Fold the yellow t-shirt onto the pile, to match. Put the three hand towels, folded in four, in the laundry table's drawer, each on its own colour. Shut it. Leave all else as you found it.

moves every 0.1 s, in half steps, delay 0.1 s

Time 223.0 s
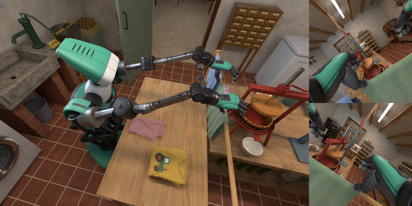C550 R595626350553585500585447491050t515514624i521579625m504579625r487579622l473581610e474636354 L605626399549585479419553526050t515486624i521421626m504421626r487420622l473418609e496638450

R504518499 L504522499
R505522496 L503522498
R504520499 L503520498
R503520500 L502520499
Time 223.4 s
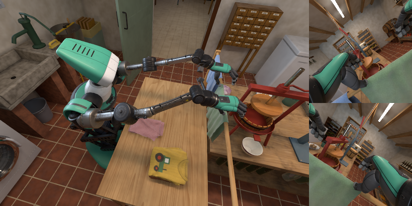C550 R596630350553585500585447491050t515514624i521579625m504579625r487579622l473581610e474639348 L606630399549585479419553526050t515486624i521421626m504421626r487420622l473418609e499642453

R500518500 L501518502
R498518501 L501516502
R497512500e497506474 L498512501
R497510500 L497510500
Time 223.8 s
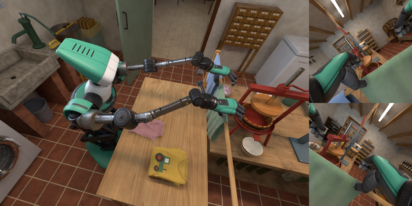C550 R597634350553585500585447491050t515514624i521579625m504579625r487579622l473581610e475643343 L607634399549585479419553526050t515486624i521421626m504421626r487420622l473418609e501646455

R497508500 L496508501
R498510501 L497508500
R500510500 L500510500
R502508499 L503508500
